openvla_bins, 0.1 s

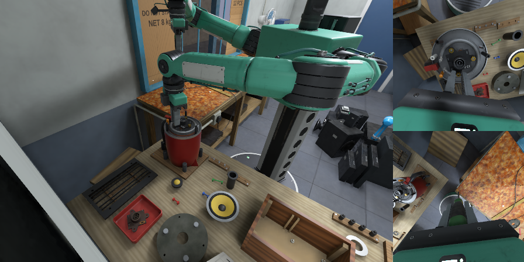R -85 -377 815, -3 79 61, -22 -60 77, 29. L -79 -40 667, -3 79 61, 46 55 -70, 15. Base. Camera 602, 4 -79 -61

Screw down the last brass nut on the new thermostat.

128 128 128 128 128 128 0 128 130 129 130 97 105 35 128 128 128
